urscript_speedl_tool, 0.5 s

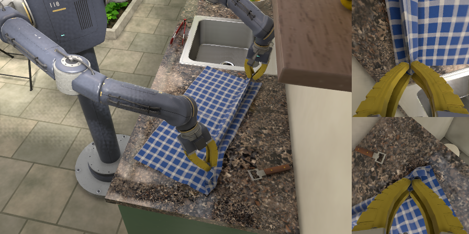R 111 779 503, 42 87 -25, -83 26 -49, 0. L 355 786 989, -1 100 0, -88 0 47, 0. Camera 837, 0 73 68, 100 0 0

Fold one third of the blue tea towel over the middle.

speedl(in_tool([-0.049, 0.033, 0.026, -0.07, -0.13, -0.02]), a=5) # right
rq_move(253) # right
speedl(in_tool([0.000, 0.034, 0.049, 0.00, 0.00, 0.00]), a=5) # left
rq_move(255) # left
